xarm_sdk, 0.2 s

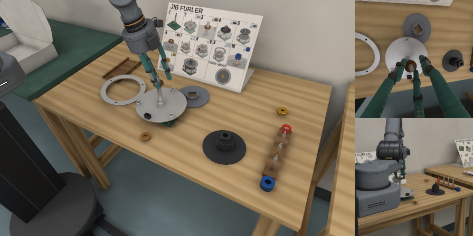R 496 438 156, 19 16 -97, 74 63 24, 44. Base. Camera 921 -99 631, -40 59 -70, 86 51 -6
arm.set_servo_cartesian([495.9, 438.5, 156.0, 165.9, 0.1, 130.3])
arm.set_gripper_position(291)
base.move(0.0, 0.0, 0.0)

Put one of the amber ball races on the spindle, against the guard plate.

arm.set_servo_cartesian([496.0, 438.5, 115.0, 165.8, 0.0, 130.3])
arm.set_gripper_position(278)
